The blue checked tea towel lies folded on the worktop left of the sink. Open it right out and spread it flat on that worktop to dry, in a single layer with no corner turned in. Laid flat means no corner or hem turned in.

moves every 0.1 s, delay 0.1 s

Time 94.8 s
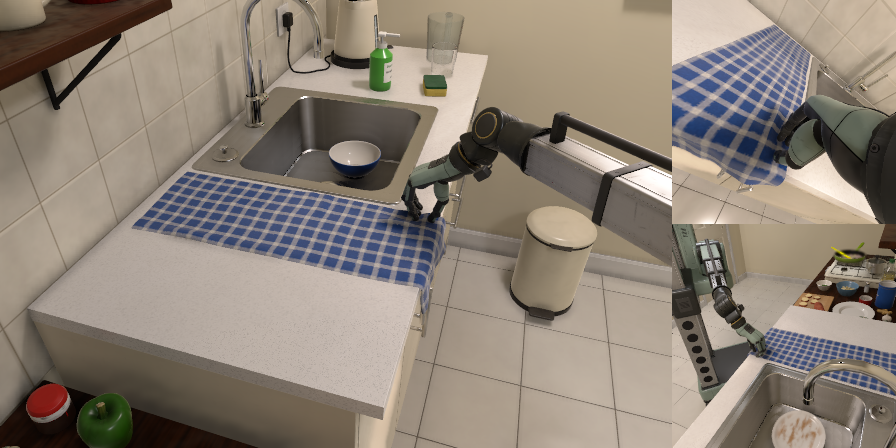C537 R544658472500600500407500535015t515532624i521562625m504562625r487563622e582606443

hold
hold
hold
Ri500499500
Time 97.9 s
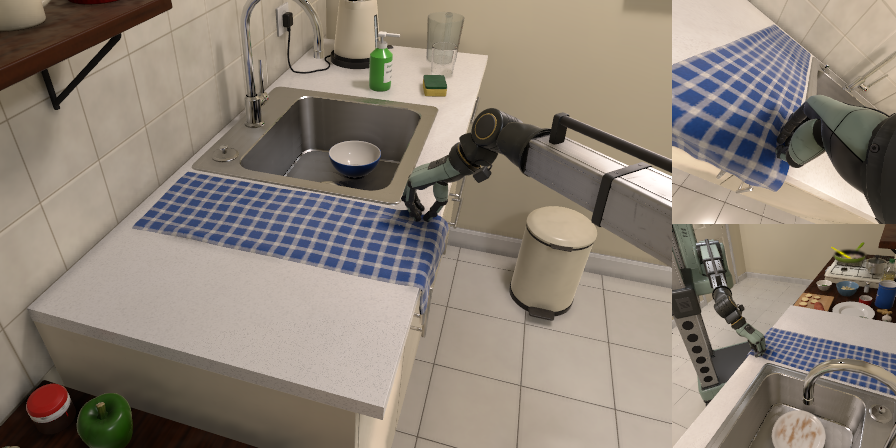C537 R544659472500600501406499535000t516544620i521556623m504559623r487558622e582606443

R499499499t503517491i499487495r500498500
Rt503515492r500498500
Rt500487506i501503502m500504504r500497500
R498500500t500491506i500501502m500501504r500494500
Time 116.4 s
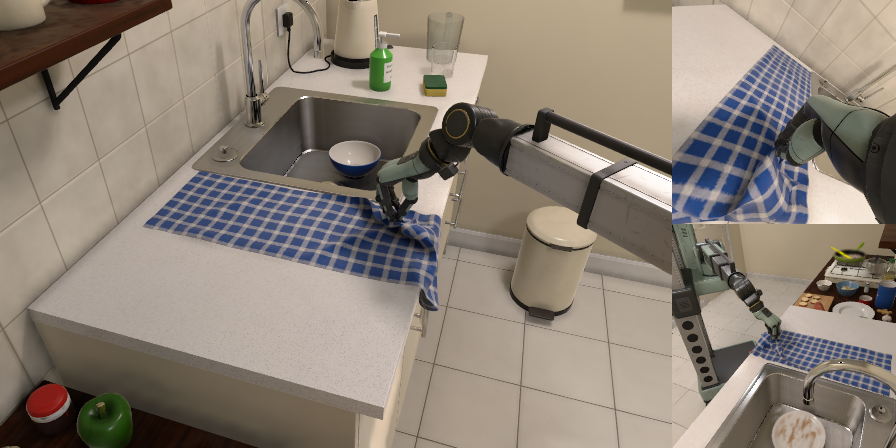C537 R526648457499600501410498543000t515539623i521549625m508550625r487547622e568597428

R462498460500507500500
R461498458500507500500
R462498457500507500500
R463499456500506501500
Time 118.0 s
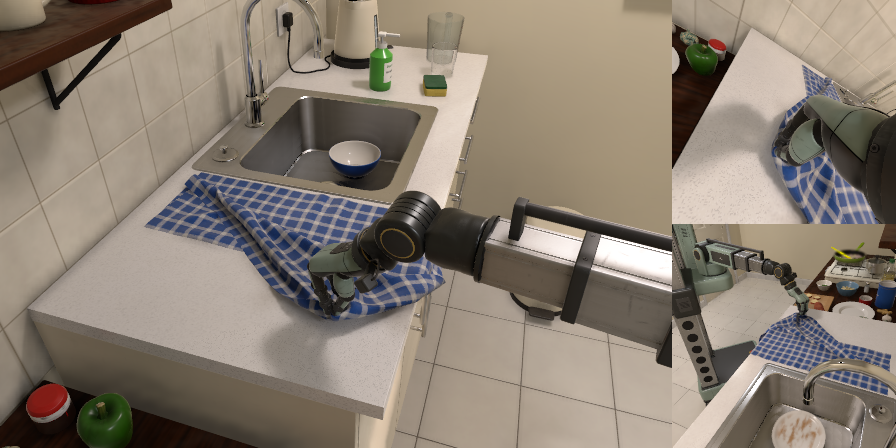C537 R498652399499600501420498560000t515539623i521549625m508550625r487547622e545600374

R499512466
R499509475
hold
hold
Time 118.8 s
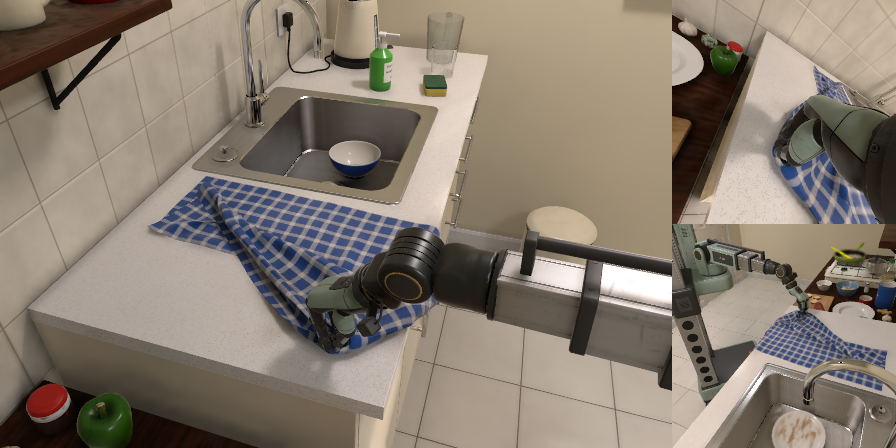C537 R498656387498600501419498559000t515539623i521549625m508550625r487547622e546604363

hold
hold
hold
hold
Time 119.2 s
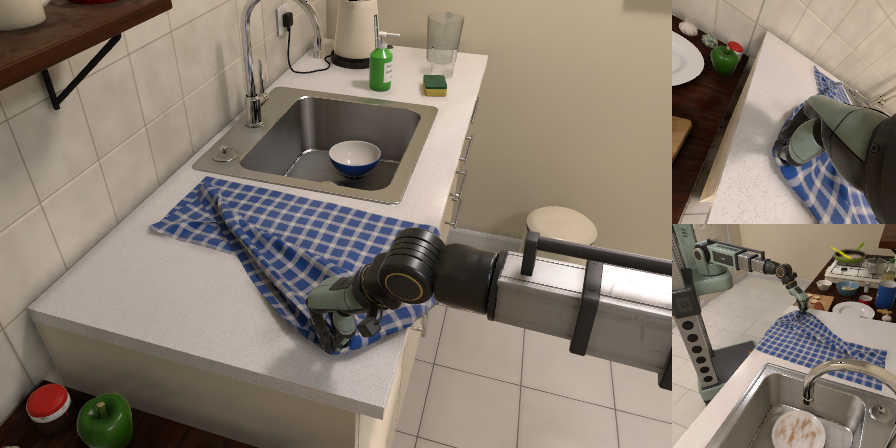C537 R498656387499600501419498559000t515539623i521549625m508550625r487547622e546604362

hold
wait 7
Rt504527487i498484492m497492495r500504500
Rt501506497i500504500m497507500r499518502
Rt500479501i500528501m498528501r498534502
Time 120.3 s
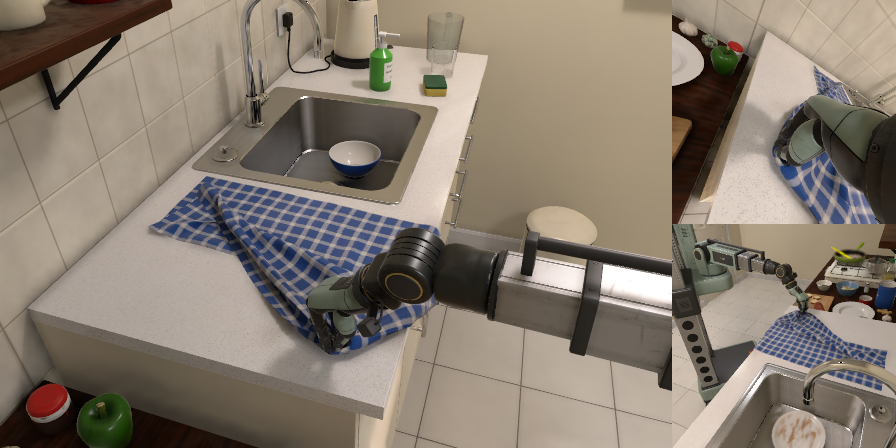C537 R498656387499600501419498559000t515539623i521549625m507550625r487547622e546604363

Rt500469501i500533500m499531501r499532500
Rt500466502i499527500m499524500r501520498
Rt500483500i499515499m499513499r502509498
Ri500506499r501505499
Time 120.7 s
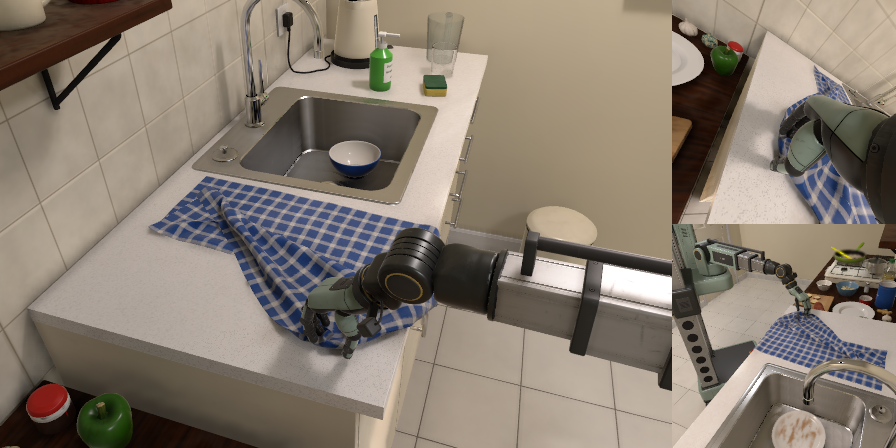C537 R498656387499600501419498559052t515513625i521580626m505580626r486582623e546604362

hold
hold
Rt500501500
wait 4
R499497500
R499494500
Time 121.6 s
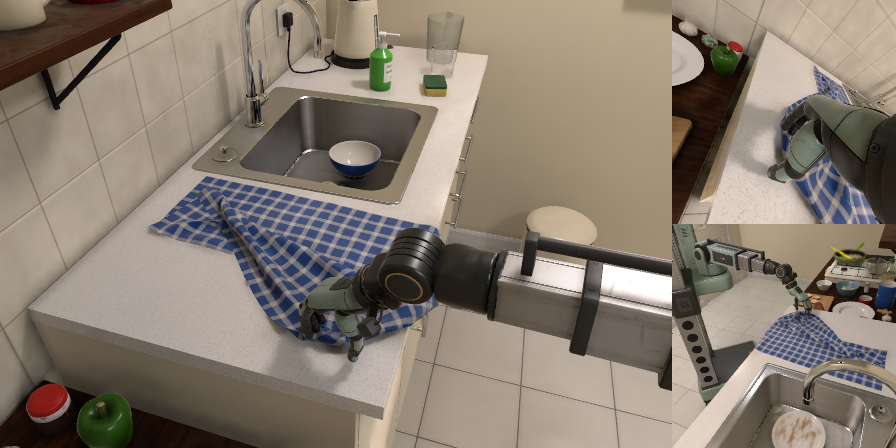C537 R498656387499600501419498559062t515508624i521586625m504585625r487586622e546604362

R498488501
R497480502
R491475507499499499500
R483473515499499498500
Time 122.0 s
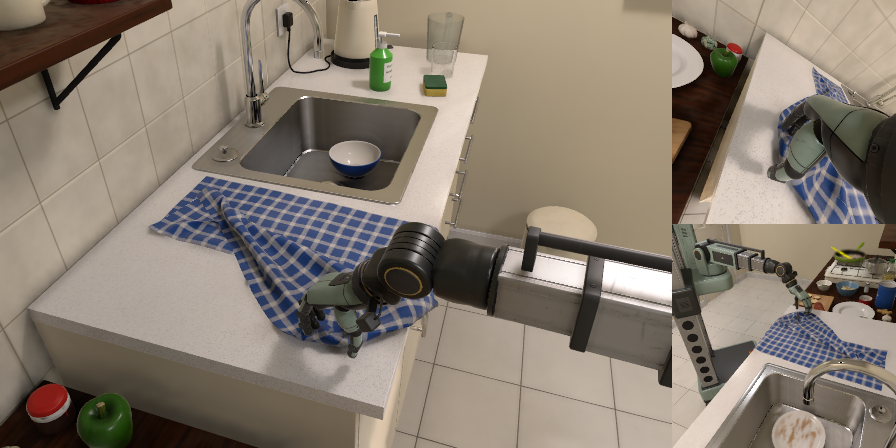C537 R498654387499600501419498559062t515508624i521586625m504585625r487586622e546602363

R472475525498498497500
R461480535497498495500
R455484541496497495500
R454489542496497495500
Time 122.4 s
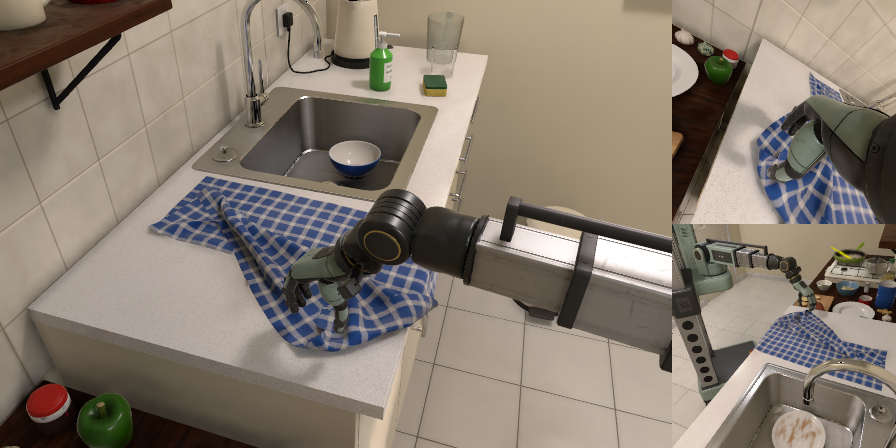C537 R491646393501600499418501557062t515508624i521586625m504585625r487586622e538595370

R459492536497498496500
R469494528498499497500
R480496518499499498500
hold
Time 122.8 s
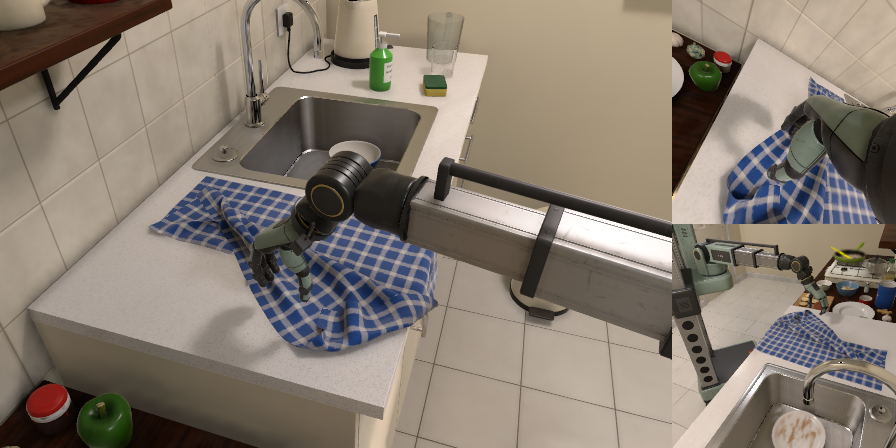C537 R479643404506600496417507555062t515508624i521586625m504585625r487586622e522591383

hold
R498499500
hold
hold
hold
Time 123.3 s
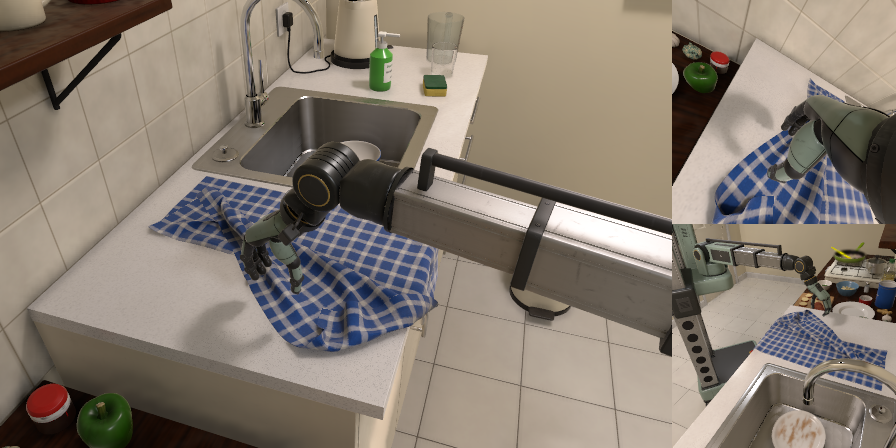C537 R476643407507600495417509554062t515508624i521586625m504585625r487586622e519590386

hold
Rt516509501i500510499m500504501
Rt542529495i502529493m500516501r500511500
Rt554553479i504542485m500540496r498528496
Rt539570461i505542477m500557481r496547484
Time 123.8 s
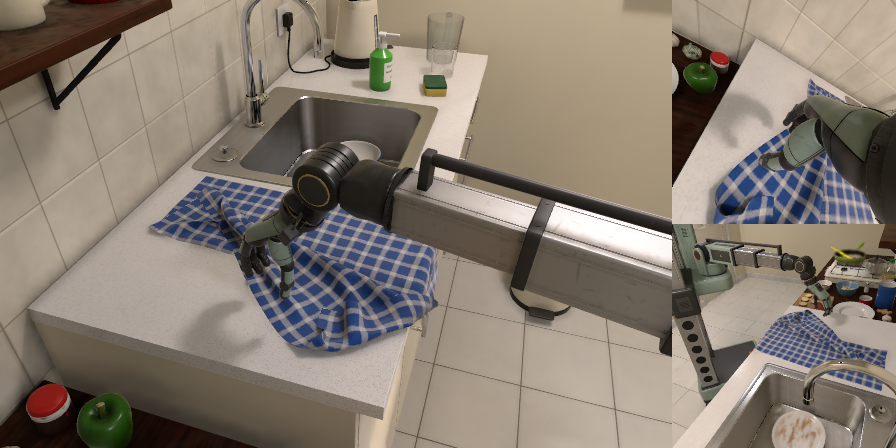C537 R476643407507600495417509554061t544524624i522605622m504596627r487593622e519590385

Rt500571453i503527482m500549476r496543479
Rt484548467i502513489r498526484
Rt484521486i501507492m500510490r499510491
Rt493506496r499506494
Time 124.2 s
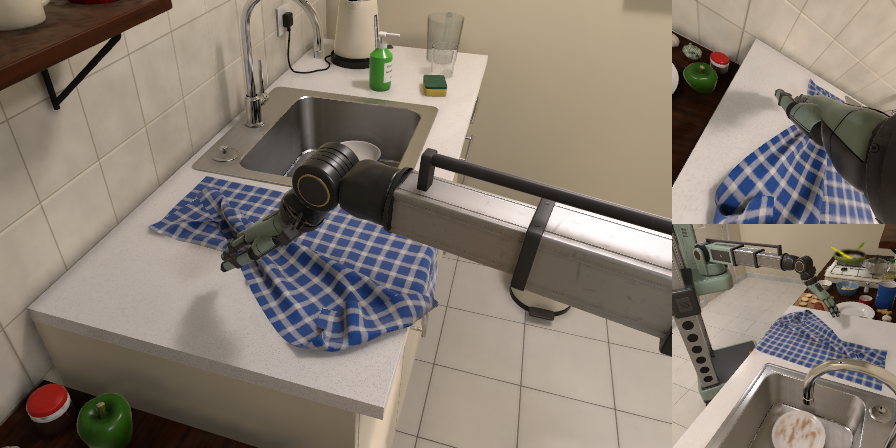C537 R476643407507600495417509554029t561601575i526640601m504651604r483640603e519590385

R500500500t497502500
R503505504500501500500
R506511508r500501499
R511522515500502500500t501500500
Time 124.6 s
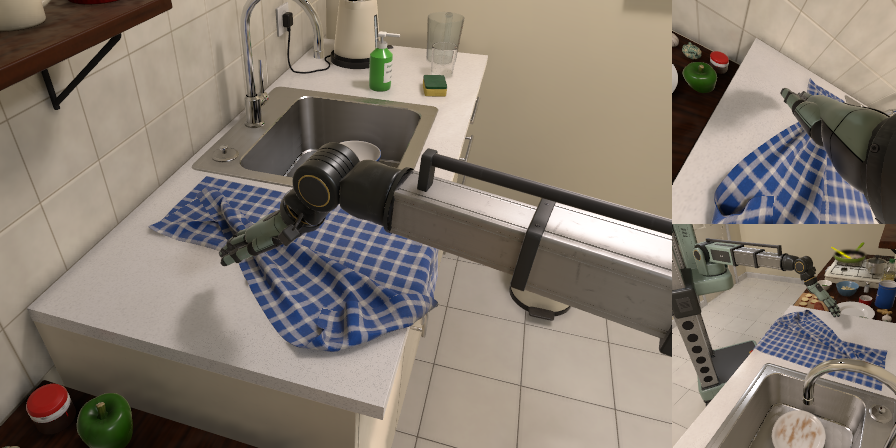C537 R476643408507600495417509555029t556604574i527643596m504653602r482645598e519591386

R515531519500503500500t499500500
R514535519t499500500
R511535515t501500500
R506532508500501500500t501500500
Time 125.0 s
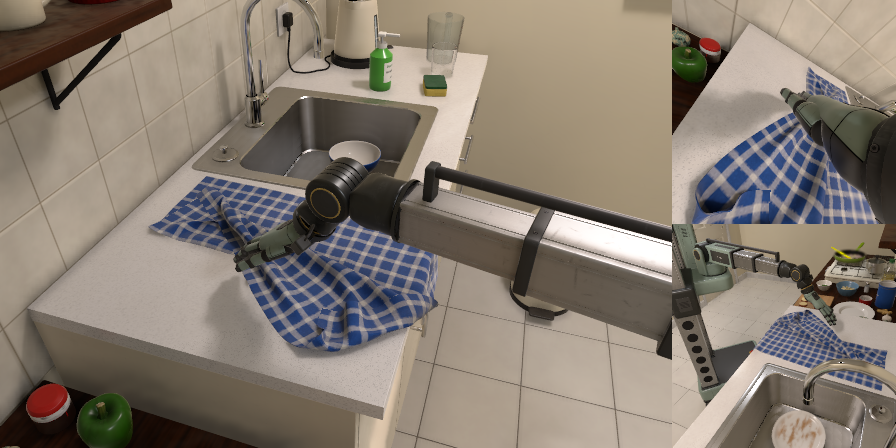C537 R480652413507600495418509557030t556603574i527643596m504653602r482645597e522597390

R503529503t498501500
R501522501t499500500
R500516500
R500509500
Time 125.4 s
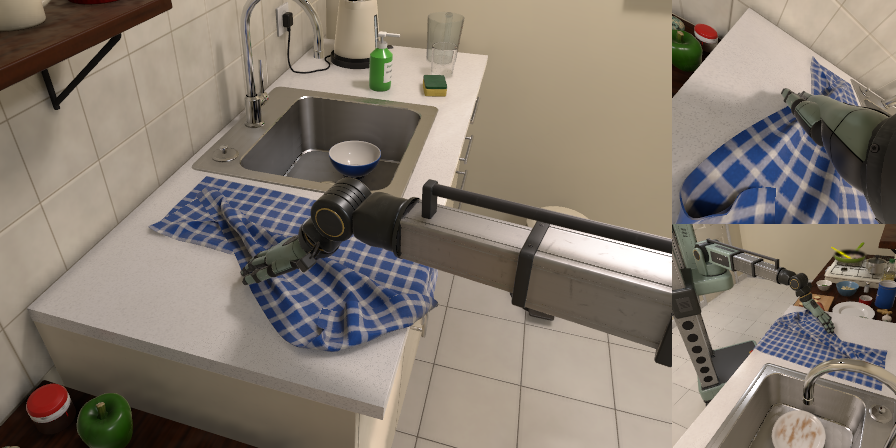C537 R481661415507600495419509557029t555604574i527643596m504653602r482645597e523605391

hold
hold
hold
Rm500499502
hold
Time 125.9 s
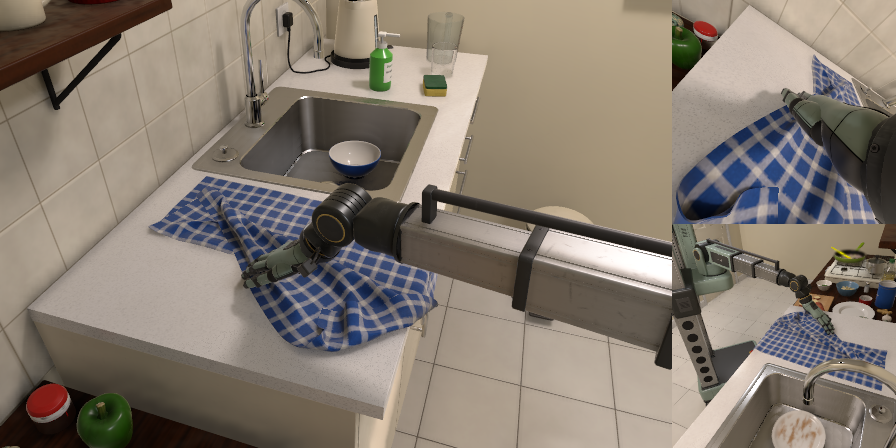C537 R481663415507600495419508557030t556604574i527643596m504654600r482645597e524607391

Rm501499503
hold
R498500497
R496500493
R492501484500498499500
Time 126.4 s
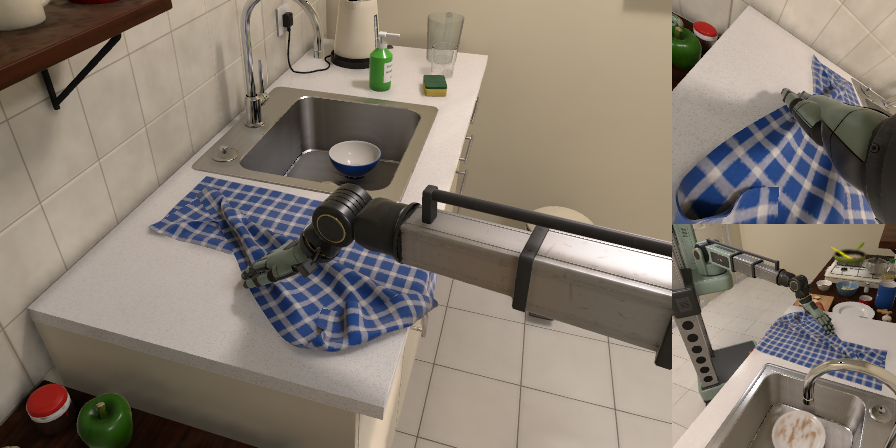C537 R481663415506600495419508557030t556604574i527643596m504655601r482645597e524608391

R488501475500496499500
R485500467500494499500
R482500462500494499500
R483500460499493499500m500497503
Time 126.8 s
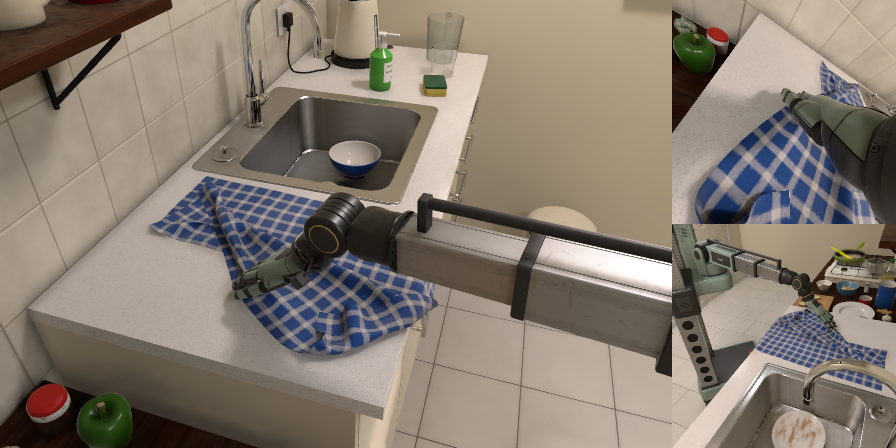C537 R478663408507600496417508554031t556604574i527643596m504655600r482645597e522608386

R485500458499493500500
R489500457499493500500m501496504
R494500456499493500500m501496504
R497501455499493499500
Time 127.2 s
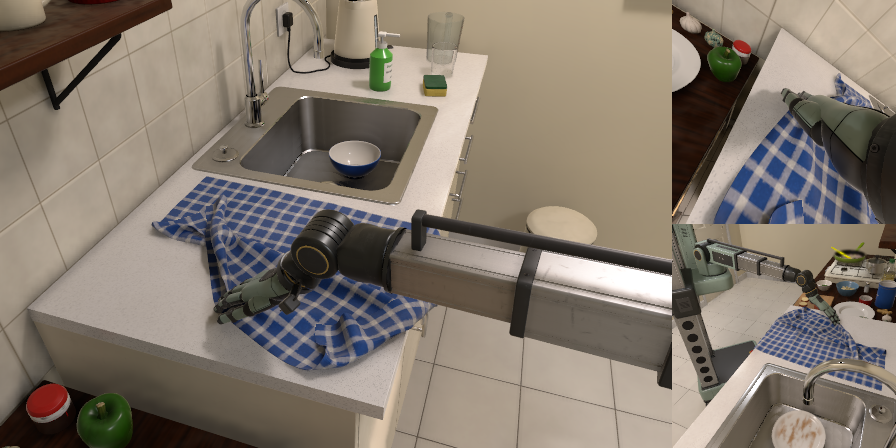C537 R474663395507600496413508549030t556604574i527643596m504654601r482645597e519608377

R500501455499493499500m502496503
R500501457499494499500
R501500462499495499500
R501496471499496499500m502496504
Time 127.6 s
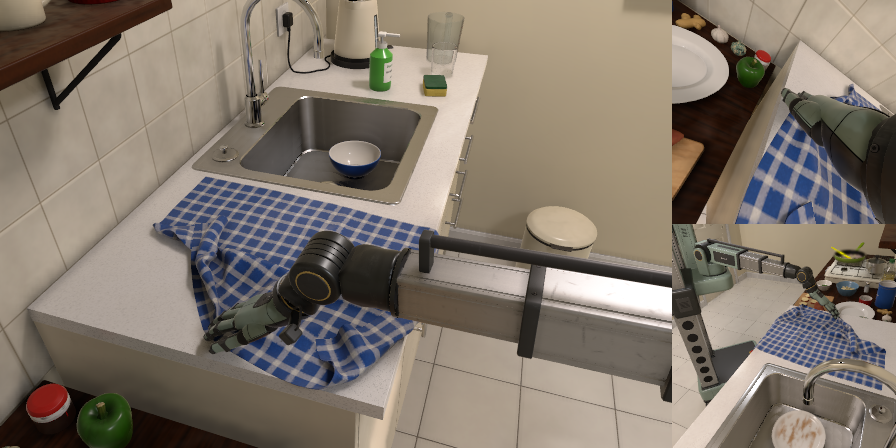C537 R474663382507600497410508543029t556604574i527643596m504652602r482645597e519607367

R501489482m501498504
R500479490
R499470496m500500501
R499467498m499502498
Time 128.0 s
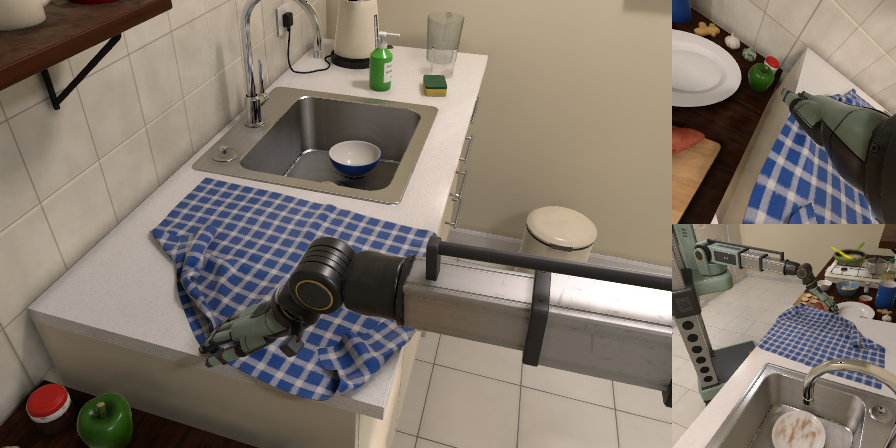C537 R474659376508600497409509540028t556604574i527643596m505651605r482645597e520605362

R500471499m499503497
R500480499
hold
R500495500m500501499
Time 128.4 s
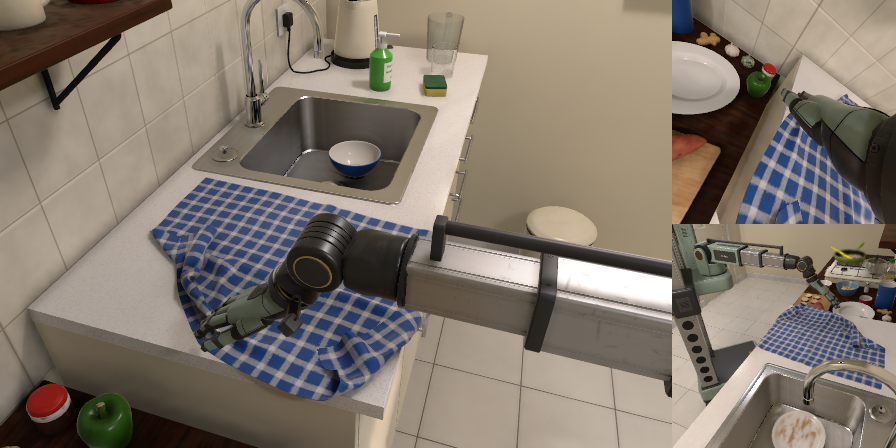C537 R474651376508600496409509540030t556604574i527643596m504654602r482645597e520598361

Rm500501498
hold
hold
Rm500501498
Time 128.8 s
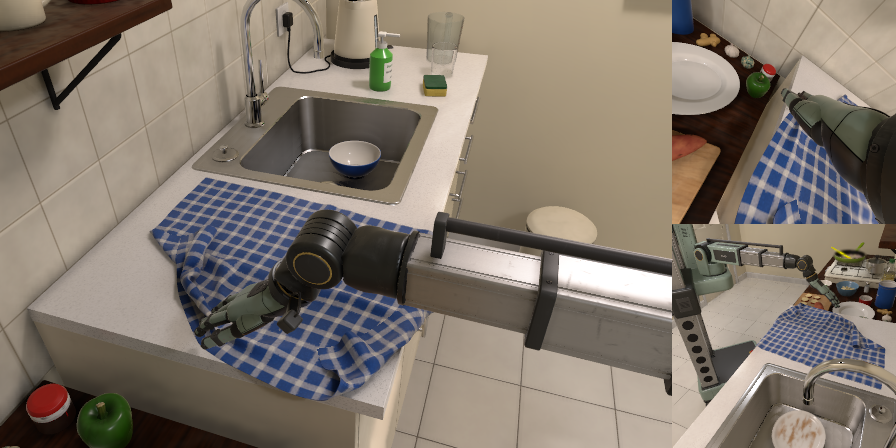C537 R474650376508600496409509540029t556604574i527643596m504652604r482645597e520597362

R504498500499500498500
R509495501498501495500
R519491502496501489500
R527487504493502484500
R535484505491503480500
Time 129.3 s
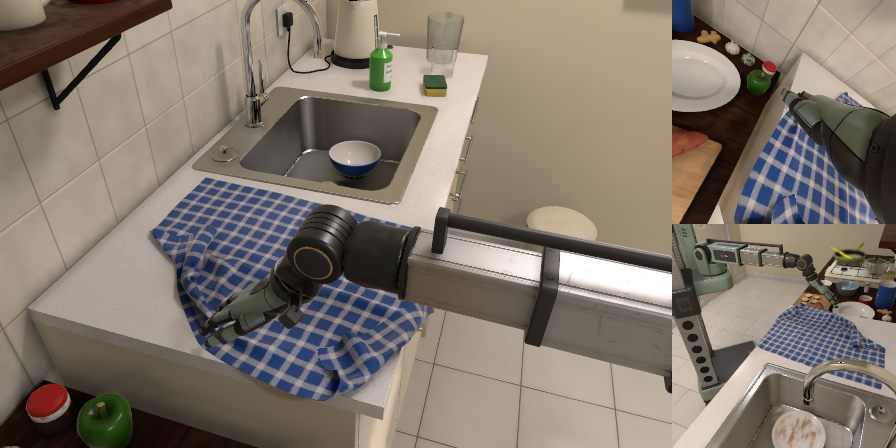C537 R476649376512599495409513540029t556604574i527643596m504651605r482645597e520595362

R539482506490504478500
R541481506489504478500
R542481506489504477500
R542481506488504477500
